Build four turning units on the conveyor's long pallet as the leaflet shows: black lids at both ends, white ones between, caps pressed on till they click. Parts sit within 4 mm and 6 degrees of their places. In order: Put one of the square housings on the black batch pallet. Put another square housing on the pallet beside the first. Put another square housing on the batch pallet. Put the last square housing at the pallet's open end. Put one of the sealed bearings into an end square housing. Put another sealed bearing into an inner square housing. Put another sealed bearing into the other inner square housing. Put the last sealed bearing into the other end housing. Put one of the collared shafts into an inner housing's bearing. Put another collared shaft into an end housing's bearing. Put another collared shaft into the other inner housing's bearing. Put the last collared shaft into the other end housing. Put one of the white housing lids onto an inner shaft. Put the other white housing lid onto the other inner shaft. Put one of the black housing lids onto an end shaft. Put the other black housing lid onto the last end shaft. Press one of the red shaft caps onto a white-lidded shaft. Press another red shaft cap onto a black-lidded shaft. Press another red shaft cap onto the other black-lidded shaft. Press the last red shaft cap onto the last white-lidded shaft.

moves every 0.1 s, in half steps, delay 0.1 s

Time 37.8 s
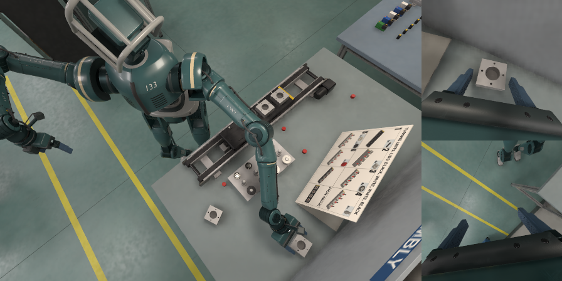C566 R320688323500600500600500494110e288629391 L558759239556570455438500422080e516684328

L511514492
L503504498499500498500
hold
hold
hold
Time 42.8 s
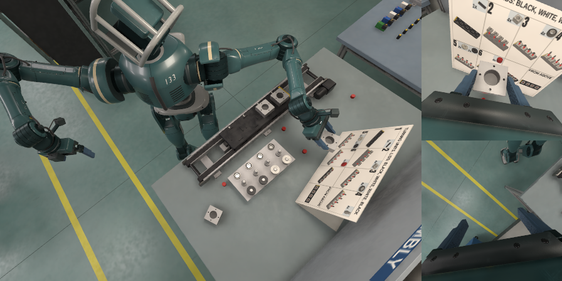C566 R351688314500600500599500511110e308629376 L595717341563570466452500412064e555686434

B487535552
B486536554
B485537557
B485538558
B485538558
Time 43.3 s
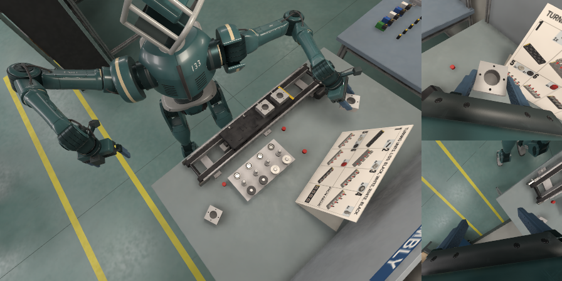C566 R390688311500600500595500531110e336629363 L624717387569570479472500404064e565686470

B486537557
B486536555
B487535553
B487534551
B488531548
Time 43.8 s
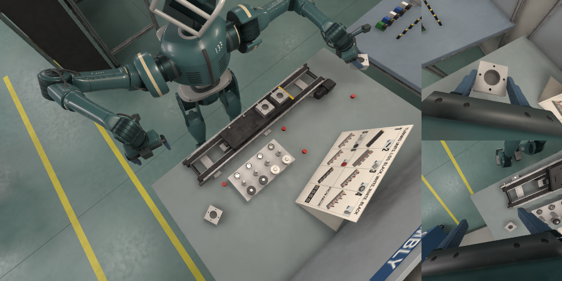C566 R429688316500600500587500550110e365629355 L642717438571570494492499400064e567686507

B489529544
B491526539
B492522533
B493518528
B495514522
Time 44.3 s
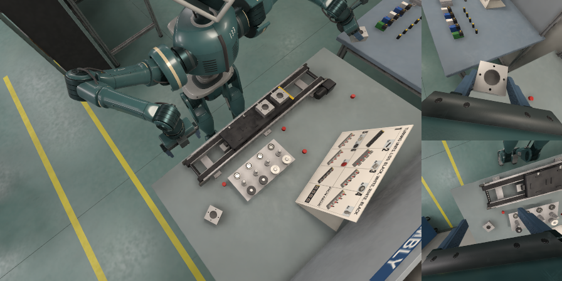C566 R454688324500600500579500562110e385629354 L648717475572570504506499400064e565686532

B497510515
B498506509
hold
hold
hold
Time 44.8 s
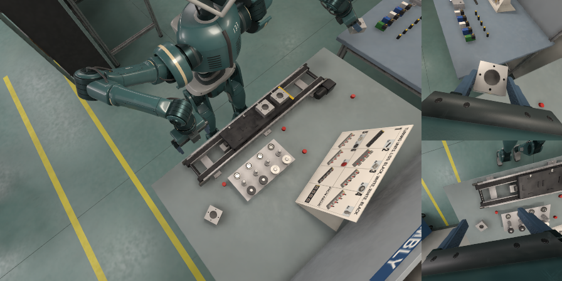C566 R459688326500600500577500564110e389629354 L649717483571570506509500400064e564686538

hold
hold
L483500490499504506500
L467502476498508514500
L451506460499514522500
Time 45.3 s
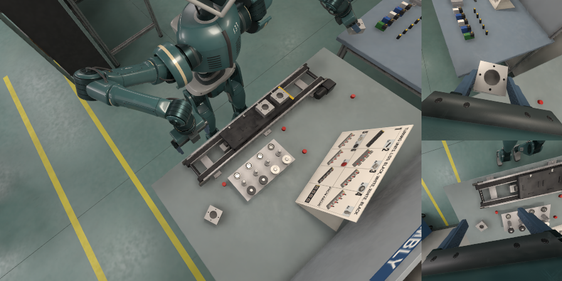C566 R459688326500600500577500564110e389629354 L645718480568573504506499400064e564686538

L438508448498518530500
L432510443500518534500e522494489
L430510443502520534500e528492481
L430508443502520534500e530484482
L428506445504520535500e535480476
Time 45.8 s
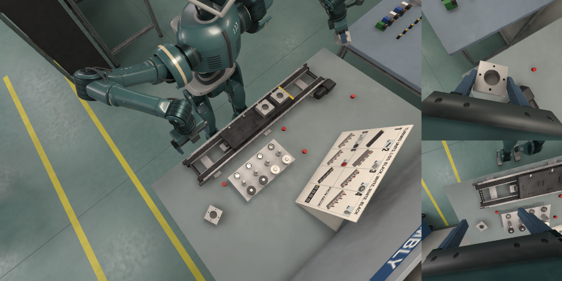C566 R459688326500600500577500564110e389629354 L627721466543590494489499401064e570683534

L428504445506520535500e540478471
L426502445506522533500
L432502445505532523500
L440504448503542512500
L448504451501546504500
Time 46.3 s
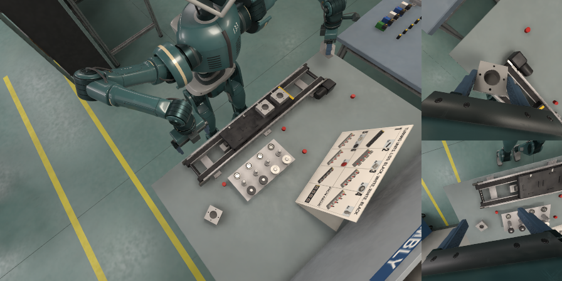C566 R459688326500600500577500564110e389629354 L609722452519598492463499407064e578677527

L453504454500546502500
L453504456500548500500
L449502457500548500500
L449502457500548500500
L449504457500548500500
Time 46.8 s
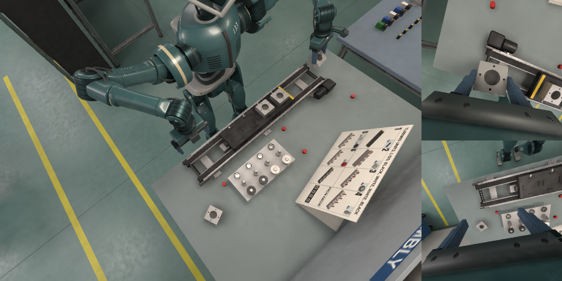C566 R459688326500600500577500564110e389629354 L596723440513598485427500432064e583673522

L447506457500548502500
L445506459500548502500
L447504459500548500500
L447502459498548500500
L449502459500548500500e523472457
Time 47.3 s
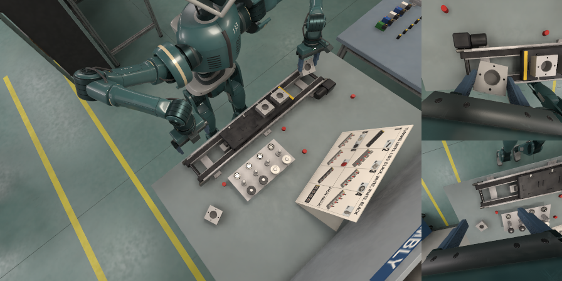C566 R459688326500600500577500564110e389629354 L582725429505598481404499471064e589669513

L449502459500548500500
L451502460500548500500
L449504459500548502500
L449502459500548500500
L449500459500548500500
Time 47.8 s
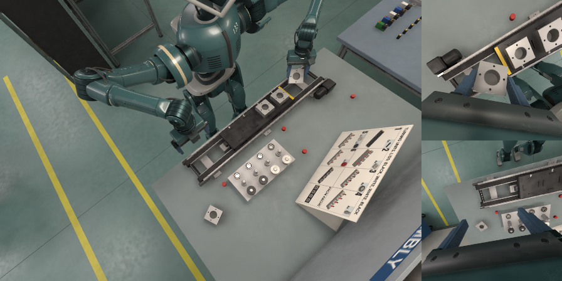C566 R459688326500600500577500564110e389629354 L568726418496598481401499515064e596662498

L449500459498546500500
L451500460498546502500
L443500455491542505500
L438500448485536508500e507490444
L432500445478530513500e504498452
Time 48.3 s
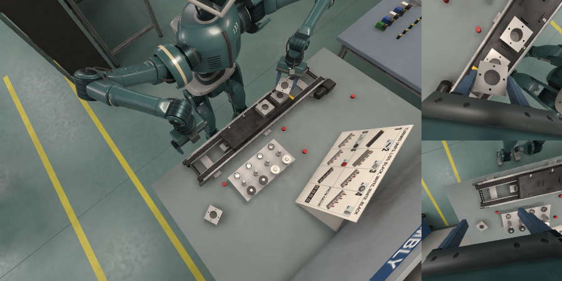C566 R459688326500600500577500564110e389629354 L553727406486597479415499553064e599659480

L430500443473524519500e505510462
L430500443471518521500e506520468
L431498441471518523500e503524462
L429498439473518525500e501528456
L431498437475518525500e502530454
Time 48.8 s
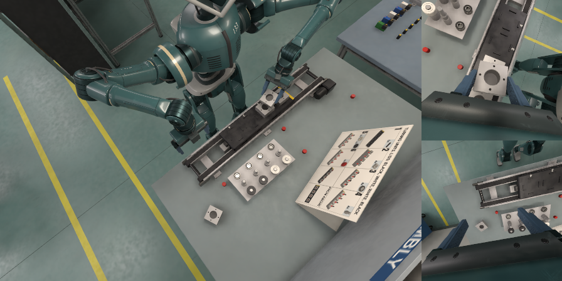C566 R459688326500600500577500564110e389629354 L534727390462584462428499569064e600663469

L429502439475518525500e497534445
L427508441477518523500
L438526450486512516500
L456544464493504507500
L473542476
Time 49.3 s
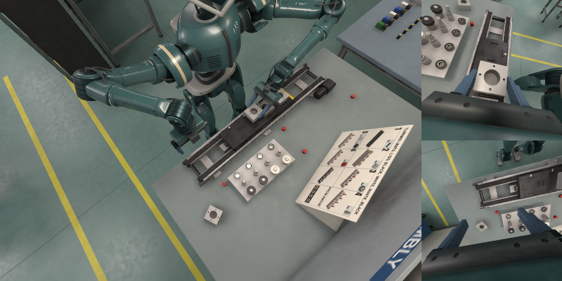C566 R459688326500600500577500564110e389628354 L516733376444570456438500578064e598674453

L484530486
L495516493
hold
hold
L500498500500500502500
